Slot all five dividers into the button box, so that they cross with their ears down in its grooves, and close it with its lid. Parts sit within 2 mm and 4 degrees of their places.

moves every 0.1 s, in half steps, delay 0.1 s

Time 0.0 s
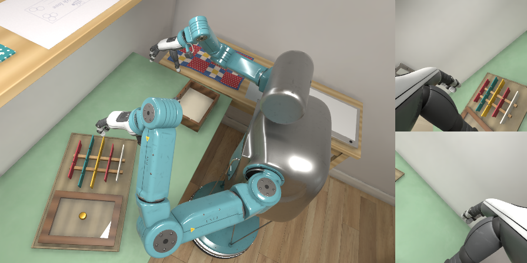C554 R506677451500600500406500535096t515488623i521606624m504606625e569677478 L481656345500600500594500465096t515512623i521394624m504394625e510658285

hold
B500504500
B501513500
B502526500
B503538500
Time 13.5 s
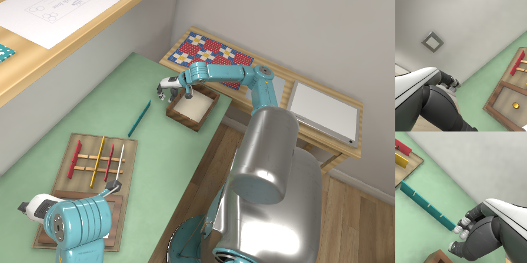C554 R509712434498600499407498537018t515531625i521563625m504563626e606673444 L454655288500600500594500465096t515512623i521394624m504394625e483658228

R414520465
R420532470500498498500
R429542473
R450546480
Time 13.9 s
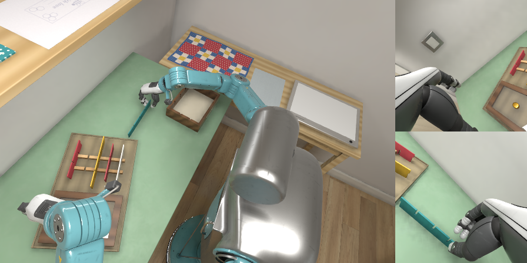C554 R491717427501600500406501535018t515531625i521563625m504563626e584686440 L454656288500600500594500465096t515512623i521394624m504394625e483658228

R472540488
R489524494
hold
hold
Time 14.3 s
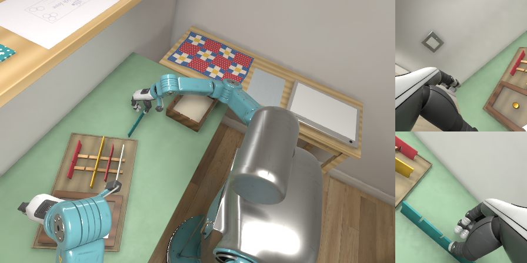C554 R485724425500600500406501535018t515531625i521563625m504563626e577691437 L454656288500600500594500465096t515512623i521394624m504394625e483658228

hold
hold
hold
R500500502
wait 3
R500504500503498507500
R500512500504498511500
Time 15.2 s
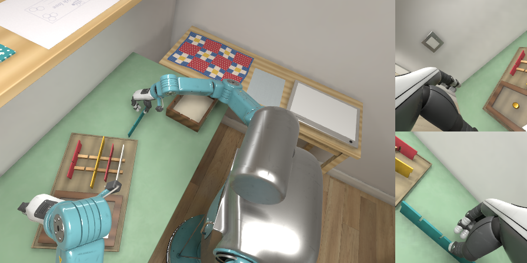C554 R485724425500600500406500535018t515531625i521563625m504563626e577691437 L454656288500600500594500465096t515512623i521394624m504394625e483658228

R500518498504498511500
R500524498503498509500
R500528498
R500526500
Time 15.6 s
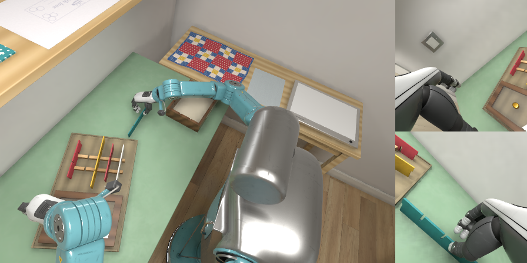C554 R485727425493600503406493533018t515531625i521563625m504563626e581692437 L454656288500600500594500465096t515512623i521394624m504394625e483658228

R500524500
R500520500
R500512500
hold
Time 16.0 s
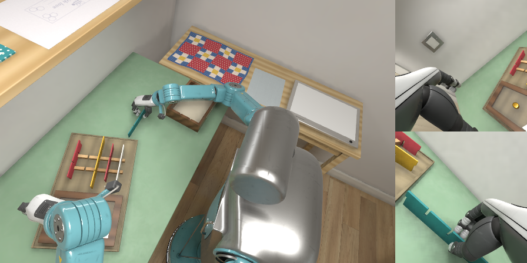C554 R485732425493600503406492533018t515531625i521563625m504563626e582694437 L454656288500600500594500465096t515512623i521394624m504394625e483658228

hold
Rt500504500i500497500m500497500
Rt500506500i500495500m500494500
Rt500506500i500495500
Rt500506500i500494500m500494500
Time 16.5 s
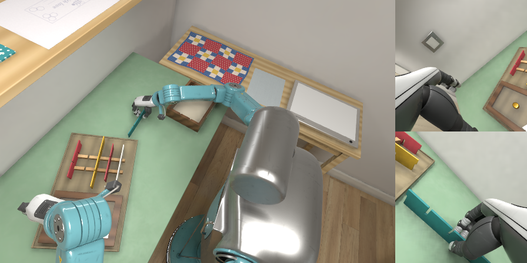C554 R485733425493600503406492533012t515534625i521561626m504561626e582694436 L454656288500600500594500465096t515512623i521394624m504394625e483658228

Rt500505500i500494500m500494500
Rt500505500i500494500m500494500
Rt500503499i500498499m500499499
Rt501507497i499497498m500499498
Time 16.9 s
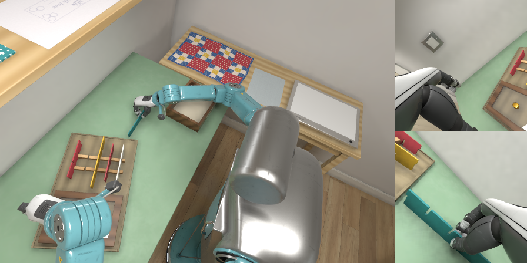C554 R485733425493600503406492533001t515538625i521555626m504554626e582694436 L454656288500600500594500465096t515512623i521394624m504394625e483658228

Rt501511495i499495497m500498497
Rt501511496i499494497m500497498
hold
hold
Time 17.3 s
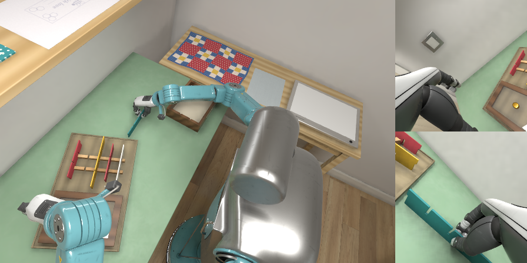C554 R485733425493600503406492533000t515540624i521555625m504555625e582694436 L454656288500600500594500465096t515512623i521394624m504394625e483658228

R500498500
R500496500
R500492500
R500492500
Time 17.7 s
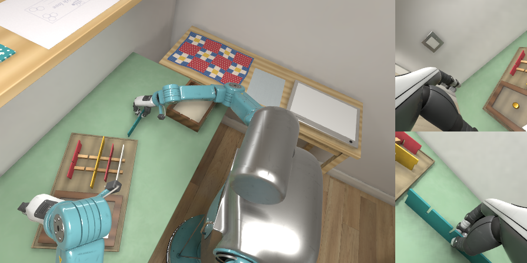C554 R485732425493600503406492533000t515540624i521555625m504555625e582694437 L454656288500600500594500465096t515512623i521394624m504394625e483658228

hold
hold
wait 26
Rt500509497
hold
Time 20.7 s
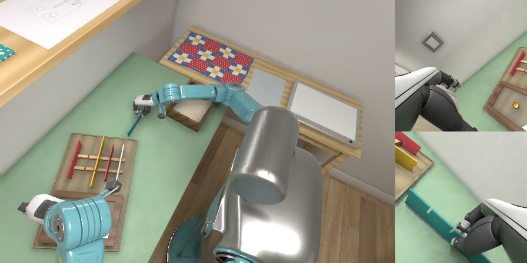C554 R485731425493600503406492533000t515540624i521555625m504555625e582694437 L454656288500600500594500465096t515512623i521394624m504394625e483658228

hold
hold
hold
R500488500
R502474500
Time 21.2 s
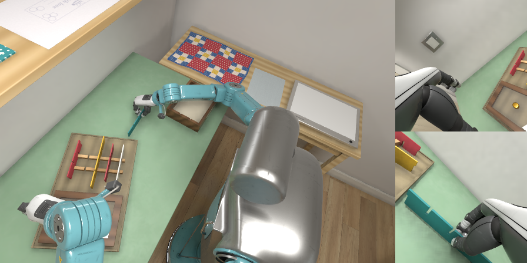C554 R485731425493600503406492533000t514540624i520555625m504555625e582694437 L454656288500600500594500465096t515512623i521394624m504394625e483658228

R506458503e500478512
R511444508
R520440513500502500500
R532440517500504500500
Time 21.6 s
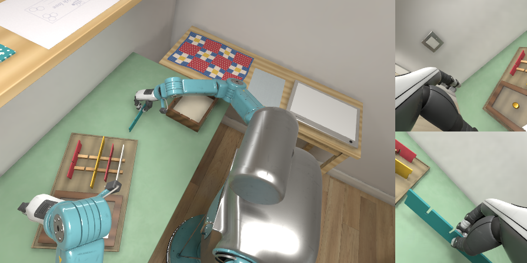C554 R487722426493600503406492533000t514540624i520555625m504555625e582690439 L454656288500600500594500465096t515512623i521394624m504394625e483658228

R543452523500504500500
R552464530500504500500
R558476533498504500500
R562484534498504500500
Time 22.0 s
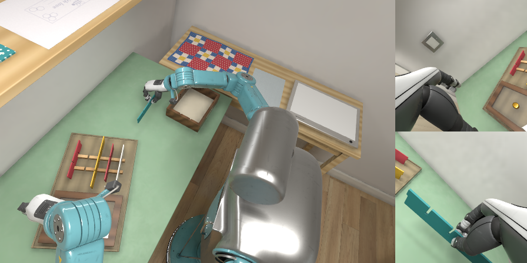C554 R497712432492600503407492536000t514540624i520555625m504555625e590683442 L454656288500600500594500465096t515512623i521394624m504394625e483658228

R564492534
R564496534500504498500
R564498530500504498500
R565498526500504500500
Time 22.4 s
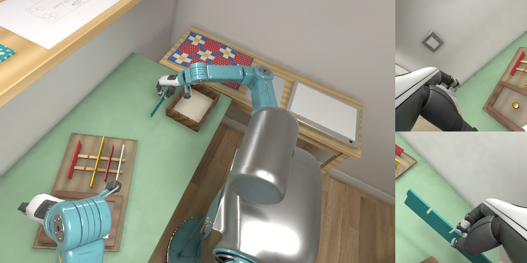C554 R510711439493600503408492539000t514540624i520555625m504555625e605673444 L454656288500600500594500465096t515512623i521394624m504394625e483658228

R569498525498504500500
R571500523498504500500
R572502521498504500500
R570502517500504500500e556424462
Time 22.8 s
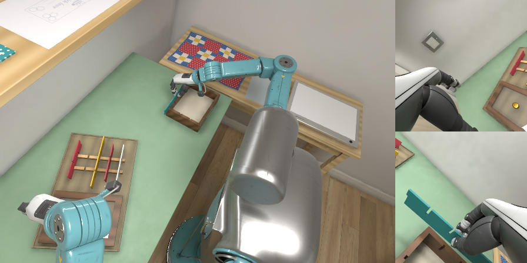C554 R525710444493600503409492541000t514540624i520555625m504555625e621654440 L454656288500600500594500465096t515512623i521394624m504394625e483658228

R571502515500504500500
R571504513500504500500
R571506511498504500500
R569510510498504498500
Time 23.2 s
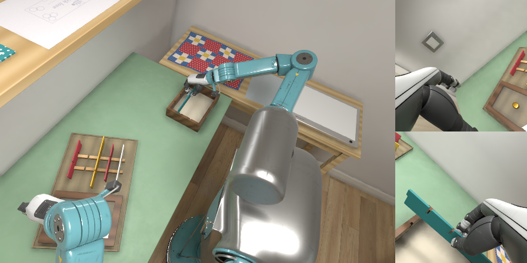C554 R540711446492600503411492544000t514540624i520554625m504555625e632639431 L454656288500600500594500465096t515512623i521394624m504394625e483658228

R563516510
R555520508
R538522506
R522522501
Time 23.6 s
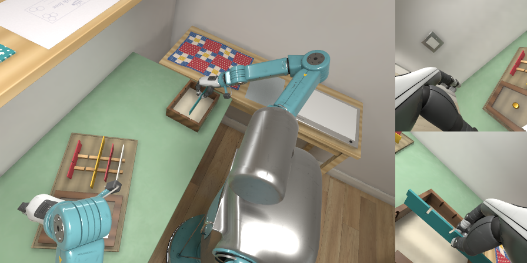C554 R552715448493600503411492546000t514540624i520554625m504555625e638632423 L454656288500600500594500465096t515512623i521394624m504394625e483658228

R508514499
hold
hold
R500500500
hold
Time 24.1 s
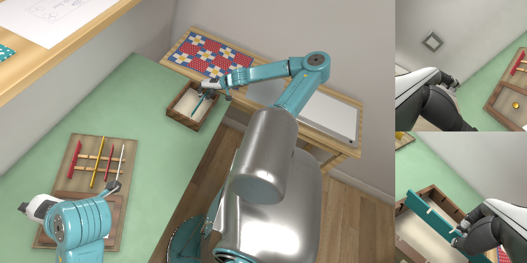C554 R554717448493600503411493545000t514540624i520554625m504555625e639633423 L454656288500600500594500465096t515512623i521394624m504394625e483658228

R500502500500502500500
R502506500
R502510500500502500500
R500514500
R500516498
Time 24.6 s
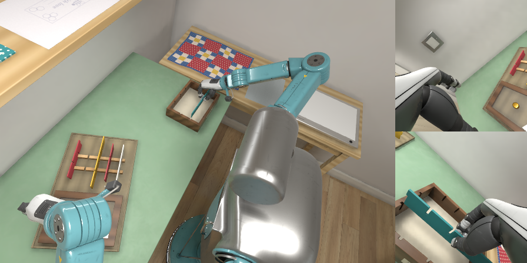C554 R554718448493600503412493546000t514540624i520554625m504555625e640634423 L454656288500600500594500465096t515512623i521394624m504394625e483658228

R500518498
R500518500
R500518500
R502516500
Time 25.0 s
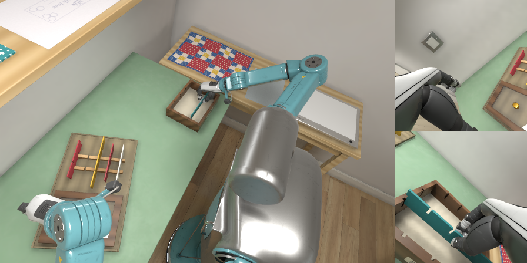C554 R554722448493600503412493547000t514540624i520554625m504555625e640638425 L454656288500600500594500465096t515512623i521394624m504394625e483658228

R502510500
hold
R500502500
hold
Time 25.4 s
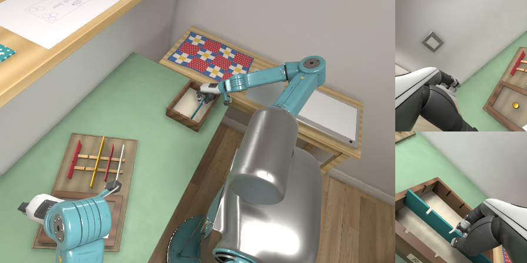C554 R555724448493600503412493547000t514540624i520554625m504555625e640639425 L454656288500600500594500465096t515512623i521394624m504394625e483658228

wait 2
R498500500
hold
R498500500
R498500500498500500500
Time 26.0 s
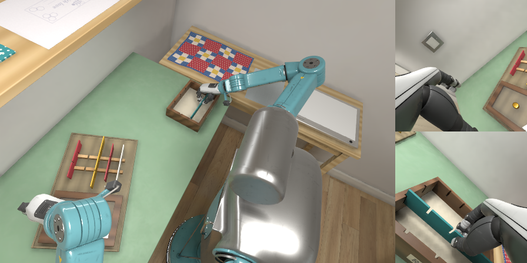C554 R554724448493600503412493547000t514540624i520554625m504555625e640640426 L454656288500600500594500465096t515512623i521394624m504394625e483658228

R498502500
R500504500
R500506500
R500506500
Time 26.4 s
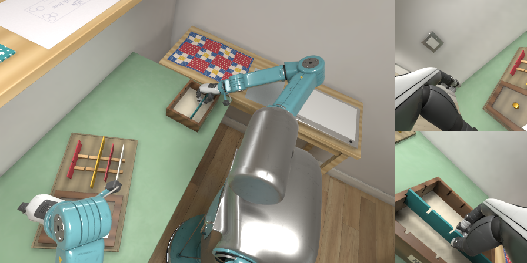C554 R554725448493600502412493547000t514540624i520554625m504555625e640640426 L454656288500600500594500465096t515512623i521394624m504394625e483658228

hold
hold
hold
R502500500502500498500
R502498500504500499500
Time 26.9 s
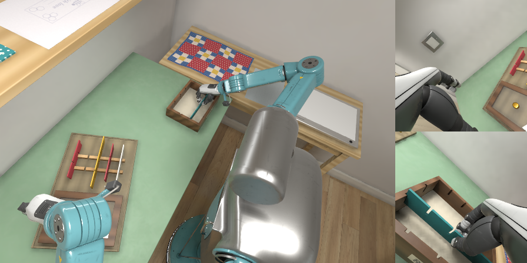C554 R554726448493600502412493547000t514540624i520554625m504555625e640641426 L454656288500600500594500465096t515512623i521394624m504394625e483658228

R500500500
R500504500
R500506500
R500506500
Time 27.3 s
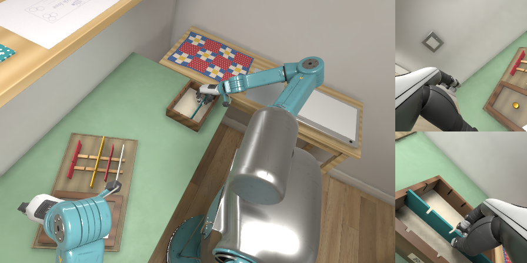C554 R554726448494600504412493547000t514540624i520554625m504555625e640641426 L454656288500600500594500465096t515512623i521394624m504394625e483658228

R500508500
R500508500
hold
hold
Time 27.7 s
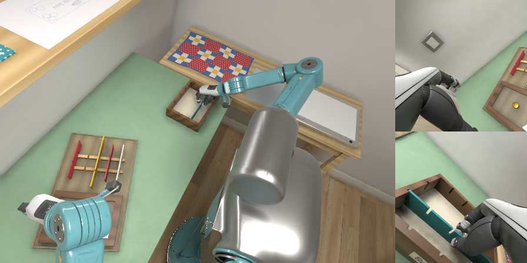C554 R554727448494600504412493547000t514540624i520554625m504555625e640642427 L454656288500600500594500465096t515512623i521394624m504394625e483658228

R500500500
hold
hold
R500502500498500500500
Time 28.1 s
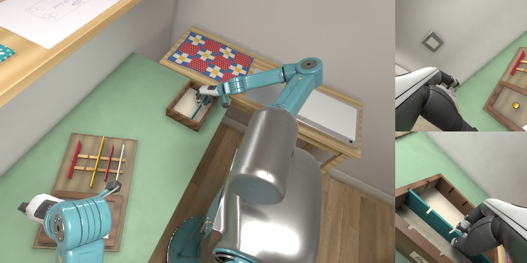C554 R554727448494600504412493547000t514540624i520554625m504555625e640643427 L454656288500600500594500465096t515512623i521394624m504394625e483658228

R500504500
R500506500
R500508500
R500510500
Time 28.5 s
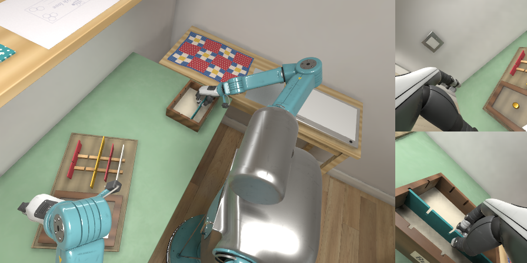C554 R554728448494600503412494547000t514540624i520554625m504555625e640643427 L454656288500600500594500465096t515512623i521394624m504394625e483658228

R500508500
R500506500
R500504500
R500504500
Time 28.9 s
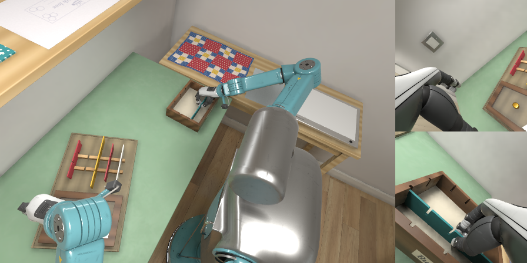C554 R554730448494600503412493547000t514540624i520554625m504555625e639644428 L454656288500600500594500465096t515512623i521394624m504394625e483658228

hold
R500502500
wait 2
Rt500505498i500497499m500499499
Rt501500500i500499500m500499500
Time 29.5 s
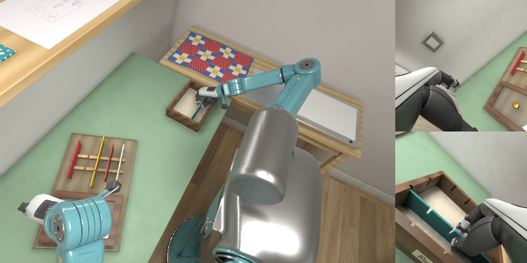C554 R554730448494600503412493547000t514540624i520554625m504555625e639644428 L454656288500600500594500465096t515512623i521394624m504394625e483658228

Rt500499500i500501500m500501500
Rt500499500i500502500m500502500
Rt500498500i500503500m500503500
Rt500497500i500503500m500503500
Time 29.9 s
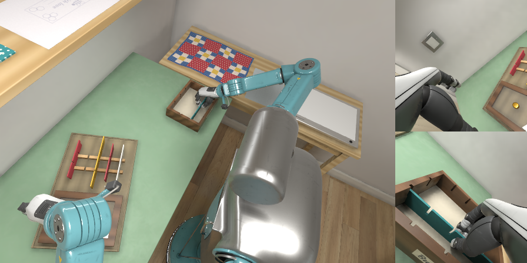C554 R554730448494600503412494547004t514538624i521556625m504557625e639644428 L454656288500600500594500465096t515512623i521394624m504394625e483658228

Rt500495500i500504500m500504500
hold
Rt501497500
hold
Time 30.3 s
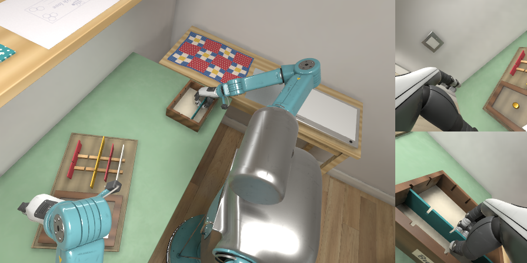C554 R554730448494600503412494547013t514533624i521561625m504561625e639644428 L454656288500600500594500465096t515512623i521394624m504394625e483658228

Ri500501500
Rm500501500
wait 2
R500488500
R500476500
R500460500
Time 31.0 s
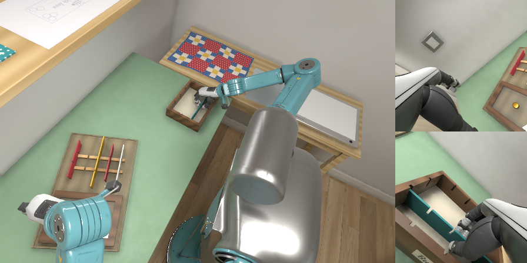C554 R554730448494600503412494547014t515533624i521561625m504562625e639644428 L454656288500600500594500465096t515512623i521394624m504394625e483658228

R500446502
R498430502e500444476
R486422496
R459436492500498500500
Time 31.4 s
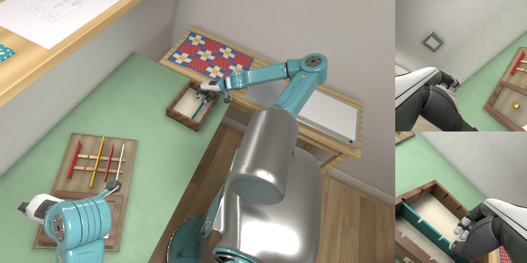C554 R554719448494600503412494547014t515533624i521561625m504562625e640635424 L454655288500600500594500465096t515512623i521394624m504394625e483658228

R429458487498496500500
R413476487498492500500
R409486486500490500500
R406490482502490500500
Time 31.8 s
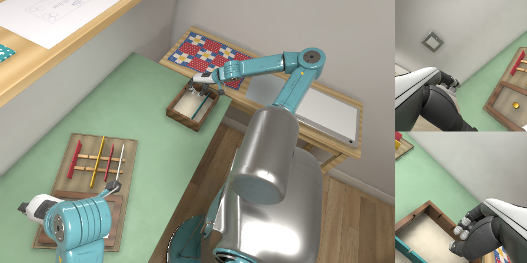C554 R541708446495600502410494544014t515533624i521561625m504562625e633634428 L454656288500600500594500465096t515512623i521394624m504394625e483658228

R404494477502492502500t500499500
R407498470500492502500
R413498463500490502500
R418498453500490500500
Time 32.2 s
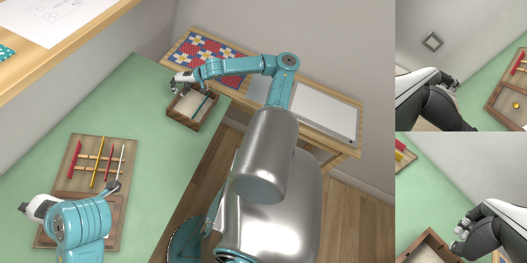C554 R522707441494600502408494538015t515532624i521561625m504562625e619654441 L454656288500600500594500465096t515512623i521394624m504394625e483658228

R421498448502492500500e394626506
R426498440502492500500
R431498437502490500500
R433498437500490502500
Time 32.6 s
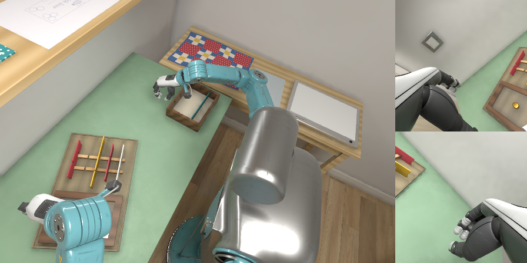C554 R505706431494600502405494532015t515532624i521561625m504562625e598681443 L454656288500600500594500465096t515512623i521394624m504394625e483658228

R433500437500490502500
R435502436500490500500
R435502434500490500500
R435504434500492502500
